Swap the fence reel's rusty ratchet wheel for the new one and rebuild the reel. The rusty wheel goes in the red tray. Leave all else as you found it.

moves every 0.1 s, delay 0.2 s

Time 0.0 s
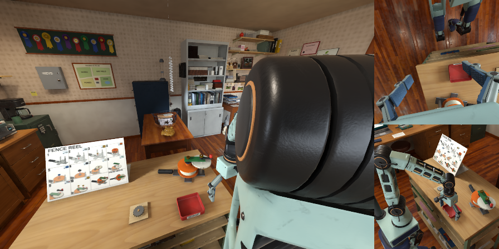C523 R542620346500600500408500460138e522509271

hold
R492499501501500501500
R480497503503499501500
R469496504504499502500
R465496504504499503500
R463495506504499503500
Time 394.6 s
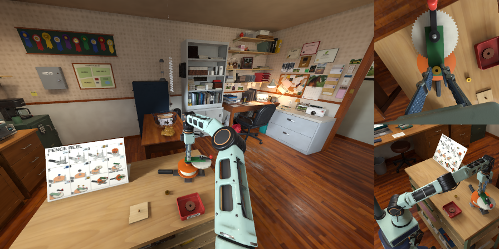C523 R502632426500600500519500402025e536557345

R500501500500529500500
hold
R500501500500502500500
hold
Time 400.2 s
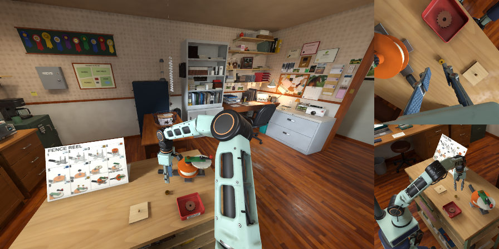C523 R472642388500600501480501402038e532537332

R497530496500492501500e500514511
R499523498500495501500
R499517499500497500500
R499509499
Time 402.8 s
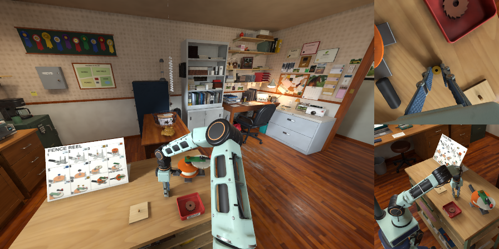C523 R470664384500600500499500400025e530548340

R501458501500491500500e509486488
R505454505499487500500
R510455510499484500500
R515457513499482500500
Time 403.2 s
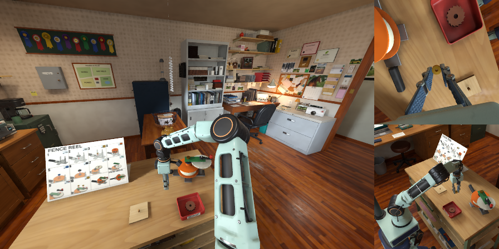C523 R471646385500600501513501401025e534541335

R519460515500482500500
R522466517500482500500
R523472519500482500500
R526477520500483499500e513507502
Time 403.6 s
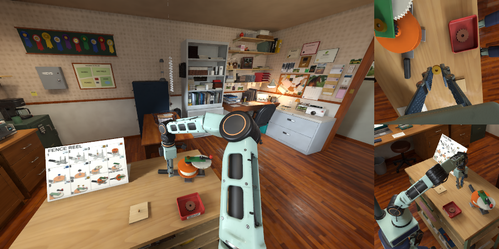C523 R477630391499600500536501407025e538538331

R529479520500483499500
R532480522500482500500
R533482523500482500500
R534484525500482499500
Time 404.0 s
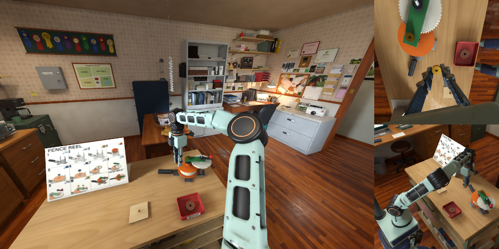C523 R489619399500600500560500420025e543540331

R534486526500483499500
R534489526500483500500
R533492525501482500500
R533495524501482499500e504516510
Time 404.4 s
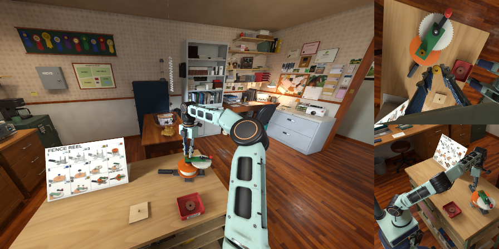C523 R503613410499600499579500438025e547545334

R532499522501483499500
R528504520500485499500
R523506516500488499500
R516506512501491499500
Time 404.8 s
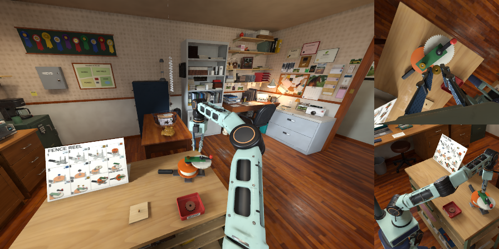C523 R519612421499600499593500463025e548553339

R511504508501494500500
R506502504501497500500
hold
hold
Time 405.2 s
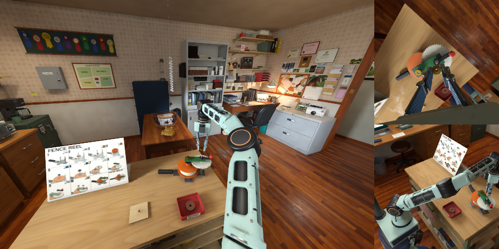C523 R524613425499600500596500472025e548556341

hold
hold
R499503500
R499507501
R500513501
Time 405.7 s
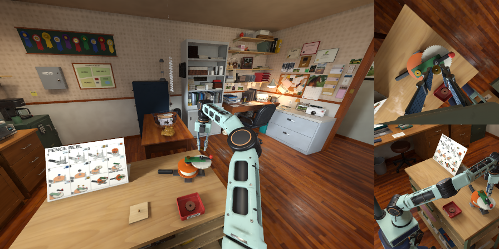C523 R524614425500600500596500473025e548556341

R500516500
R500517500
R500515501
R500512501
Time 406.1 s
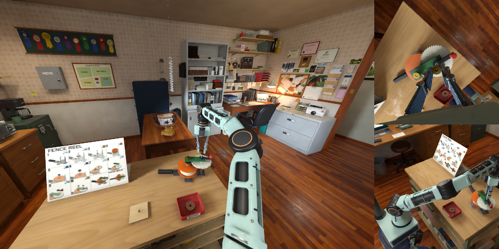C523 R524620425500600500596500473025e549557341

R500507500
R500503500
hold
hold
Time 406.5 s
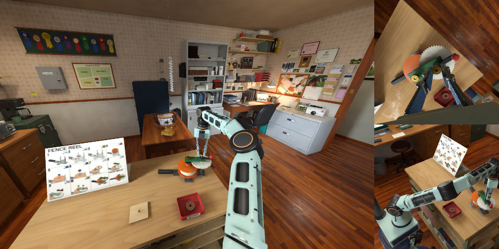C523 R524624425500600500596500473025e551559341

R500501499
R501502499
R501502499
R500502499
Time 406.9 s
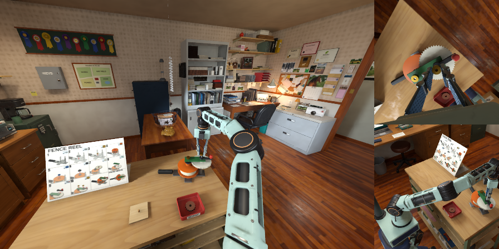C523 R524625425500600500596500473025e551559341

hold
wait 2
R499501500
hold
R500502501
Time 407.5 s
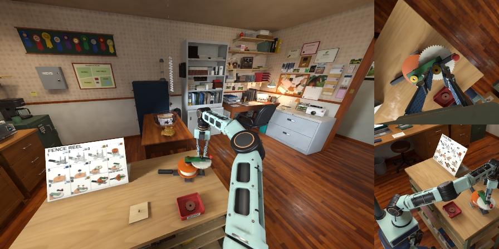C523 R524625425500600500596500473025e551559341

R500502501
R500502500
R500502499
R500502500
